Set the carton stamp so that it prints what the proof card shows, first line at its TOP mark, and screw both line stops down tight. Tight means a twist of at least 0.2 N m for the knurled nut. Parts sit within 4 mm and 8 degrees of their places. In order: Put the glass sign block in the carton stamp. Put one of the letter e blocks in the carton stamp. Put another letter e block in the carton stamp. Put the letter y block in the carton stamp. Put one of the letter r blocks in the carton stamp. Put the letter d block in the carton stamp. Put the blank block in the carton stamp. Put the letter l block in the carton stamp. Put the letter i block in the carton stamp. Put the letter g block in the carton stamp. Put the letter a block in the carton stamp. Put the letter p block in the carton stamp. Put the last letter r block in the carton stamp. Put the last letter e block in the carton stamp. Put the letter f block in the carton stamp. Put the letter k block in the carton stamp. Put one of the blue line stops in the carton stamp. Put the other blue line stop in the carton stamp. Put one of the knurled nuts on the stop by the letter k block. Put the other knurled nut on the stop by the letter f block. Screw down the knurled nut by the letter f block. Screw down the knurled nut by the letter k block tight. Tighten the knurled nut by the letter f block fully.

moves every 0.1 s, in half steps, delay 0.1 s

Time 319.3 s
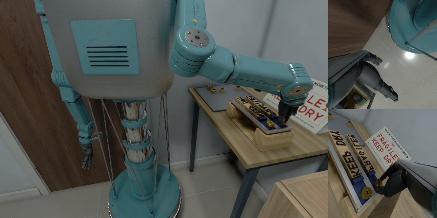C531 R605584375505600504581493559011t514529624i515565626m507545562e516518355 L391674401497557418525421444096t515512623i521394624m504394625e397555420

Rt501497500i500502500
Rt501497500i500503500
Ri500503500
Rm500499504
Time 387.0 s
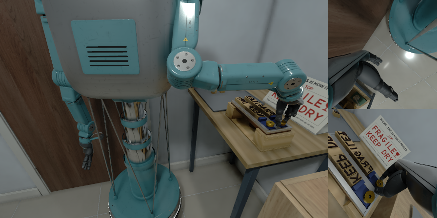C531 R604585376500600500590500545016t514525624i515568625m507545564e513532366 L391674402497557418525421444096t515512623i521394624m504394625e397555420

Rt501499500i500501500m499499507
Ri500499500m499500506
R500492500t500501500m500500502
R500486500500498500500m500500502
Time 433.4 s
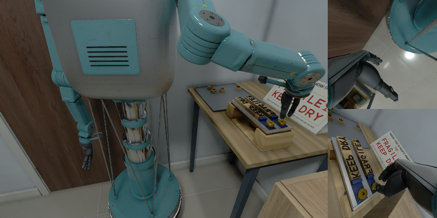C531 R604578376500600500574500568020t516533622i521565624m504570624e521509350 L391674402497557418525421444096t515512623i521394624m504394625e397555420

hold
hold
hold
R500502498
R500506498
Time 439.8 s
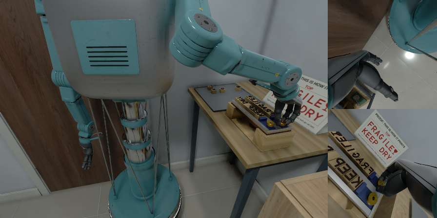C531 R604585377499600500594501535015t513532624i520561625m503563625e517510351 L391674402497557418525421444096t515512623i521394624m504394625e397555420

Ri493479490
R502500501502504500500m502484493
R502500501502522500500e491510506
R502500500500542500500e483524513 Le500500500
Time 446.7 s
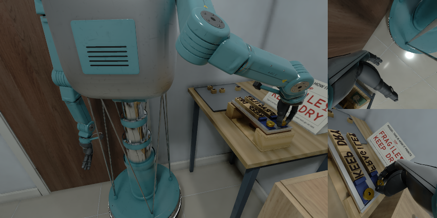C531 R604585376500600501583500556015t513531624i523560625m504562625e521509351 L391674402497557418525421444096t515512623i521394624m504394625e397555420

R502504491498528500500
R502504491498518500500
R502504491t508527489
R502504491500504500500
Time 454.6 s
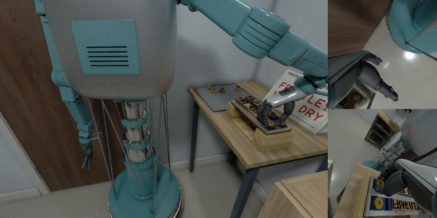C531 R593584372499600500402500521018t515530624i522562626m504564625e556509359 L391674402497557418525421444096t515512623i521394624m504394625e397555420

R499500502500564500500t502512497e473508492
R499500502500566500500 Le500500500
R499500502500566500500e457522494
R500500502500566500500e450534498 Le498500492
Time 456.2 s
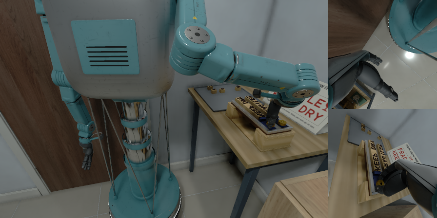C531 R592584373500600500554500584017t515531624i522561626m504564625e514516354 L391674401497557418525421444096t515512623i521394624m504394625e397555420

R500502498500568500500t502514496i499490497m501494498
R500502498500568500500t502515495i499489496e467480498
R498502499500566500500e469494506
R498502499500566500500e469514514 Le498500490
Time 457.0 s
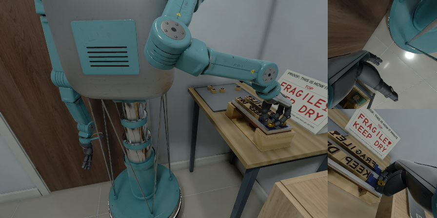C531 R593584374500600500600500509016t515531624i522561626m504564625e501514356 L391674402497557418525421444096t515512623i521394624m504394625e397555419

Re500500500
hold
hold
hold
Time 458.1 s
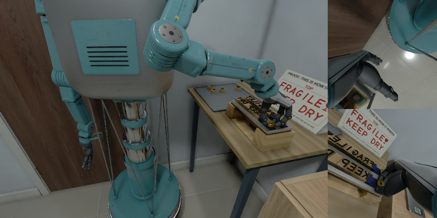C531 R593584374500600500600500503022t515528624i522564626m504566625e501515357 L391674402497557418525421444096t515512623i521394624m504394625e397555420

Rt500495500i499509499m500504500
Rt500497500i499506499
Ri499501500
R500496500
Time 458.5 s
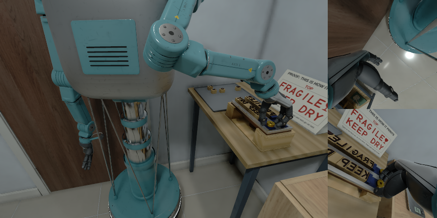C531 R592584373500600500600500503033t515523624i521572625m504570625e501515357 L391674402497557418525421444096t515512623i521394624m504394625e397555420

R500490500e504486493
R500486500500490500500 Le500500500
R498488500500474500500e513466480
R498492499500456502500e513478486
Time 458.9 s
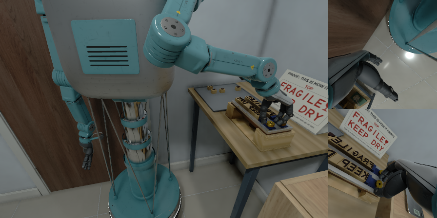C531 R592582374500600500600500508032t515523624i521571626m504570625e501512355 L391674402497557418525421444096t515512623i521394624m504394625e397555421

R500494498500440502500e516492492
R502498500500430500500e527498491
R500500500500420500500e539500490
R502498500502414500500
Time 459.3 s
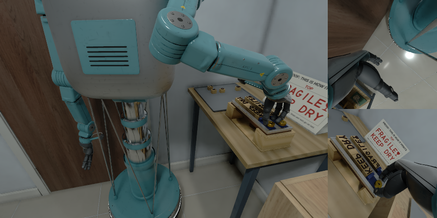C531 R592581373499600500586501551032t515523624i521571626m504570625e505509353 L391674401497557418525421444096t515512623i521394624m504394625e397555420

R502498500502410500500
R500500500500410500500
R500500500500410500500e573516502
R500500500500410500500e572536516
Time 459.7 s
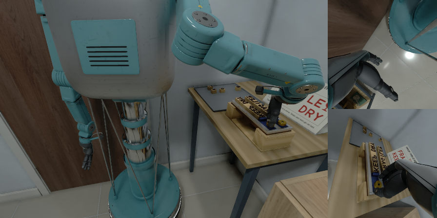C531 R592581373499600500538500593032t515523624i521571626m504570625e518509351 L391674402497557418525421444096t515512623i521394624m504394625e397555420

R500500500500410500500e571548527 Le500500500
R501500498500410500500e573542529
R501502498498410500500
R501500498498410500500
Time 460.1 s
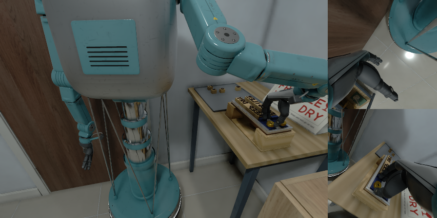C531 R592581373500600501473499596032t515523624i521571626m504570625e533517355 L391674402497557418525421444096t515512623i521394624m504394625e397555420

R501500498496410501500
R502500500498412500500
R502500500498412500500
R502502500498414500500
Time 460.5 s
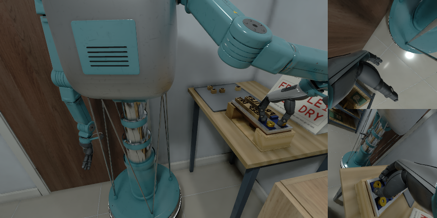C531 R592581373500600500419500559032t515523624i521571626m504570625e547514357 L391674402497557418525421444096t515512623i521394624m504394625e397555419

R502502500500428500500
R500504500500450502500
R500506500500474500500
R500510500
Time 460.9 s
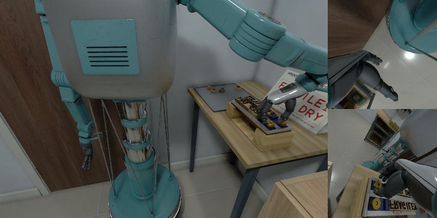C531 R592582373499600500401499516032t515523624i521571626m504570625e554510359 L391674402497557418525421444096t515512623i521394624m504394625e397555419

R500512500500498500500
R500512500
R502508501
hold
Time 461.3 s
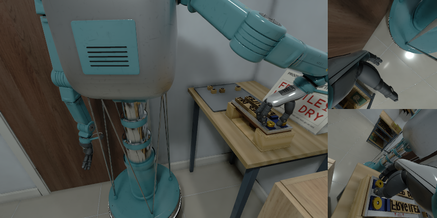C531 R593584373500600500401500514032t515523624i521571626m504570625e555511359 L391674402497557418525421444096t515512623i521394624m504394625e397555419

R500502500
hold
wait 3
Re505484497
Re513472493
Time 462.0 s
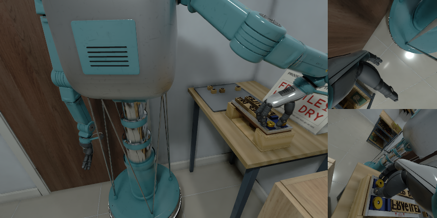C531 R593584373500600500401500514032t515523624i521571626m504570625e555511359 L391674402497557418525421444096t515512623i521394624m504394625e397555419

Rt500505500i500494500m500495500 Le500500498
hold
R500498500t500505500i500493500m500495500
Rt500505500i500493500m500495500
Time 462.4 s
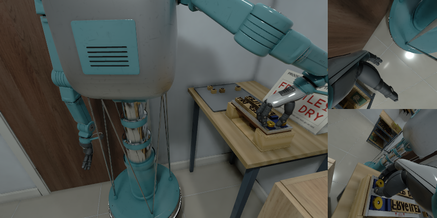C531 R593584372500600500401500514025t515526624i521567626m504567626e557507359 L391674401497557418525421444096t515512623i521394624m504394625e397555420

Rt500504500i500493500m500495500
Rt500504500i500499499m500495500
Rt500503499i500495498m500499499
Rt501509497i500491497m500498498
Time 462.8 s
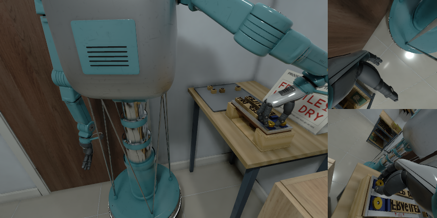C531 R593584373500600500401500514019t515529625i521563627m504563626e557507359 L391674402497557418525421444096t515512623i521394624m504394625e397555420

R500500500500508500500t501514496i500487497m500496498
R500500500500520500500t501511497i499490497
R500500500500536500500
R500500500500552500500
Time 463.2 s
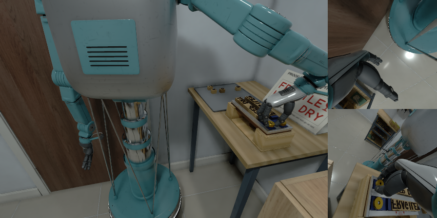C531 R593584373500600500402500521017t515530624i522562626m504562625e556508358 L391674402497557418525421444096t515512623i521394624m504394625e397555420

R500500502500560500500t502511497i499490497
R500498502500562500500t502512497e464524495
R500498500500564500500 Le500500500
R500500500500564500500
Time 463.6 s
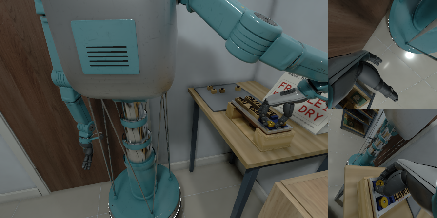C531 R592584373499600500419500559017t515530624i521562626m504562625e550512357 L391674402497557418525421444096t515512623i521394624m504394625e397555419

R500500500500564500500t502513496
R498500500500564498500
R498500500500562498500i500489496m501496498
R498498500500562500500t502513496
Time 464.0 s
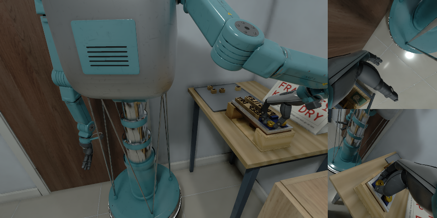C531 R592584373500600500455500589017t515530624i521562626m504562625e541515356 L391674401497557418525421444096t515512623i521394624m504394625e397555420

R500498500500564500500t502514496
R500500500500564500500t503516495i499489496m500495498
R498500500500564500500e441502497
R498498500500562500500e443482488
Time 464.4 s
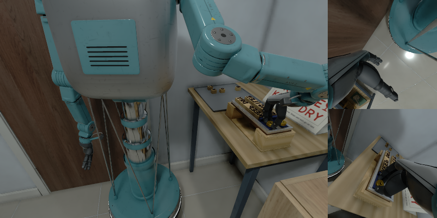C531 R592584373499600500500500600017t514530624i522561626m504562625e529518355 L391674402497557418525421444096t515512623i521394624m504394625e397555420

R498498500500562500500e443476488
R498500500500564498500
R498500500500564498500e444484498
R498498500500562500500e456464489
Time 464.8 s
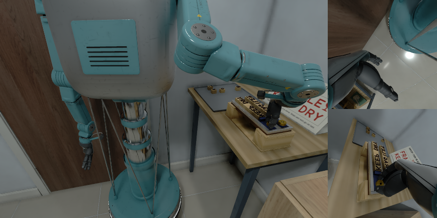C531 R592584373499600500546500589016t514530624i522561625m504562625e517515354 L391674401497557418525421444096t515512623i521394624m504394625e397555420

R498498500502556500500e468462488
R498500500502544500500
R500498500500528498500
hold
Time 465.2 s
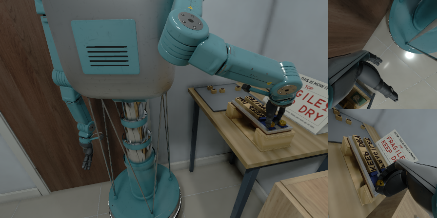C531 R592584373500600501577500564016t514530624i522561625m504562625e510509352 L391674402497557418525421444096t515512623i521394624m504394625e397555420

R500498500500502500500t504515495
hold
hold
hold
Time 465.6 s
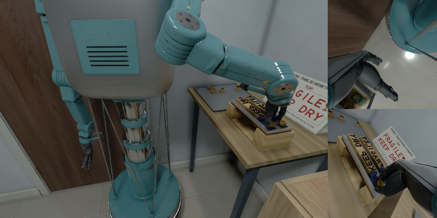C531 R592584373500600501580500559016t515530624i522561625m504562625e509509352 L391674402497557418525421444096t515512623i521394624m504394625e397555420

hold
R498498499
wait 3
Rt502508498i499494498m500498499
Rt500499500i500499500m500499500
Ri500501500m500501500
Rt500498500i500501500m500502500
R498498500t500498500i500502500m500502500
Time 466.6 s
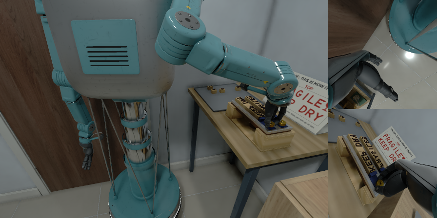C531 R592584373500600501580500560019t515529624i522563626m504563626e509509352 L391674402497557418525421444096t515512623i521394624m504394625e397555420

Rt500497500i500502500m500503500
Rt500495500i500507499m500506499
Ri499506499
Rm500504500
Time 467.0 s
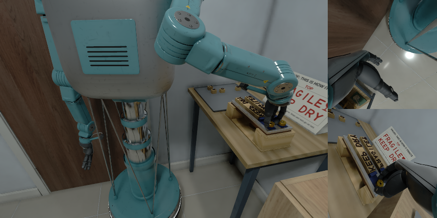C531 R592584373500600501580500560025t515526624i522566626m504567625e508509352 L391674402497557418525421444096t515512623i521394624m504394625e397555420

hold
R500496500
R500490500e496502501
R500486500500490500500 Le499500494
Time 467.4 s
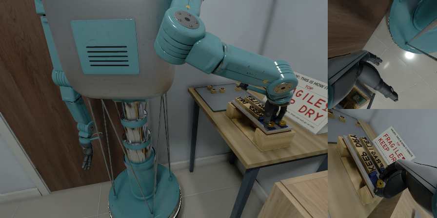C531 R592583373500600501580500560032t515524624i521571625m504571625e508509352 L391674402497557418525421444096t515512623i521394624m504394625e397555420

R500486500500472500500
R501488498498450500500e534502495
R502496500500428500500
R500500500500414502500
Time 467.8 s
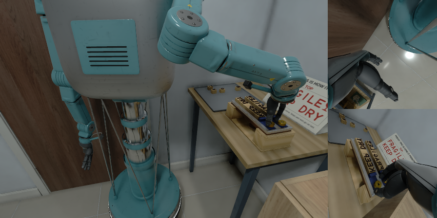C531 R592581373500600500567500574032t515523624i521571625m504571625e511509351 L391674401497557418525421444096t515512623i521394624m504394625e397555420

R501500498500408500500e579516502
R501500498500408500500e577536517
R502500500500408500500e575548528 Le498500492
R502500500498408500500e577532526
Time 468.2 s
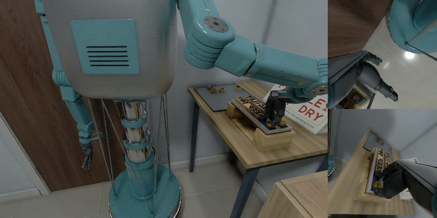C531 R592580373500600501508499600032t515523624i521571625m504571625e526513352 L391674401497557418525421444096t515512623i521394624m504394625e398555422

R501502498498410500500
R501500498499410502500
R502500500497408503500
R502500500498408500500
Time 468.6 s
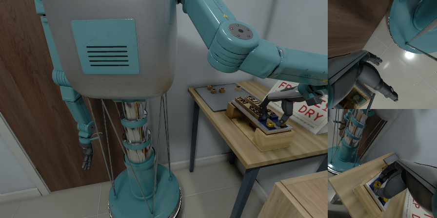C531 R592580373500600501444499583032t515523624i521571625m504571625e542515356 L391674401497557418525421444096t515512623i521394624m504394625e397555421

R502500500500410500500
R502502500500420500500
R502504500498436500500
R500506500498460500500
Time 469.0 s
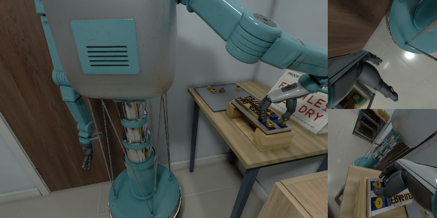C531 R593581373500600500405499533032t515523624i521571625m504571625e553511358 L391674402497557418525421444096t515512623i521394624m504394625e397555421

R500508500500482500500
R500510498
R500512500
R500510500
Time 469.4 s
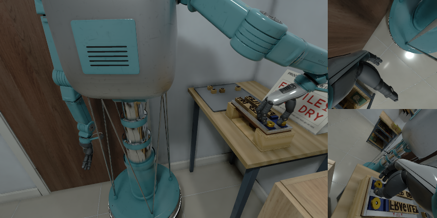C531 R592582372499600500401499514032t515523624i521571625m504571625e555510359 L391674402497557418525421444096t515512623i521394624m504394625e397555421

hold
R500502502
hold
R500500500
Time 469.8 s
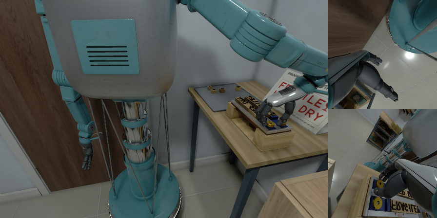C531 R592584372499600500401499514032t515523624i521571625m504571625e555511359 L391674402497557418525421444096t515512623i521394624m504394625e397555421

hold
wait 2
Re507482494
Re513472493 Le498500492
Rt500504500i500496500m500495500
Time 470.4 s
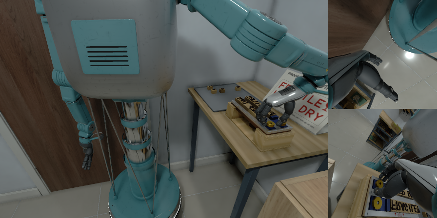C531 R592584372499600500401499515032t515523624i521571625m504571625e556509359 L391674402497557418525421444096t515512623i521394624m504394625e397555420

Re504488499
Rm500495500 Le500500500
R502500500t500503500i500496500m500495500
Rt500503500i500496500m500495500
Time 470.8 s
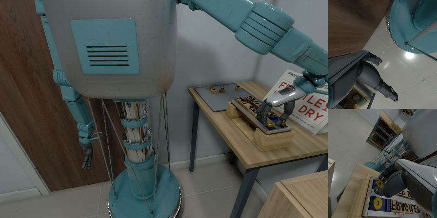C531 R592584372499600500401499514025t515527624i521567625m504566625e557506358 L391674402497557418525421444096t515512623i521394624m504394625e397555421

Rm500495500
Rt500503500i500496500m500500499
Rt500501500i500499500m501498499
Rt500507498i499496498m501496498
Rt501512496i499493497m501494498
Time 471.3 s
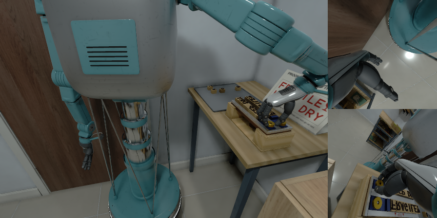C531 R593584372499600500401499514020t515529624i521564626m504564625e557507358 L391674401497557418525421444096t515512623i521394624m504394625e397555420

Rt500509497i499494498
Rt500508498i500494499
R500500500500508500500
R500500500500522500500
R500500500500538498500
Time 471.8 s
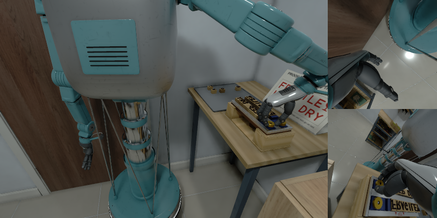C531 R593584372499600500402499519018t515530624i521563625m504564625e557507358 L391674402497557418525421444096t515512623i521394624m504394625e397555420

R500500500500554498500t501509498m500494498e472522497
R500500500500564500500t502508498e465532499 Le500500500
R500500500500566500500
R500500500500566500500
